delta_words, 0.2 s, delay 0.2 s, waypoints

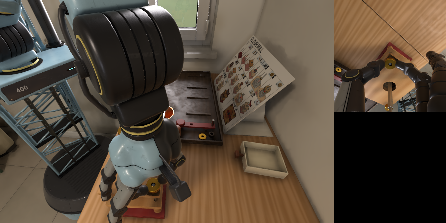R -41 341 158, -1 100 -1, -86 -1 -51, 24, tips 0 -25 175, 30 94 176, 0 23 178, -30 94 176. Camera 1364, -2 66 75, 100 3 0

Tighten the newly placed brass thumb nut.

R down 1 away 1 ccw 11 open 2t500499500i500501500m500501500r500501500
